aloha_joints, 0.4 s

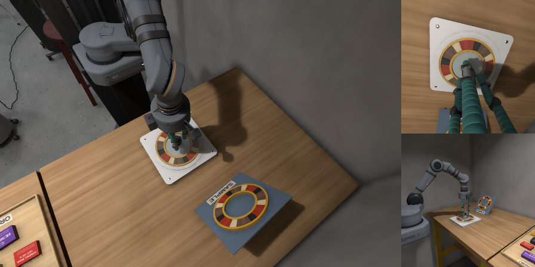R joints -60 75 29 97 -17 63 94, 506 34 67, 0 0 -100, -81 59 0, 41. Torso joints 721. Base. Camera 786 -79 681, -37 28 -89, 57 82 2
[-1.047, 1.315, 0.509, 1.694, -0.297, 1.093, 1.642, 0.32, 0.721, 0.000, 0.000, 0.000]

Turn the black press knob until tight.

[-0.981, 1.241, 0.480, 1.751, -0.287, 1.061, 0.782, 0.32, 0.722, 0.000, 0.000, 0.000]
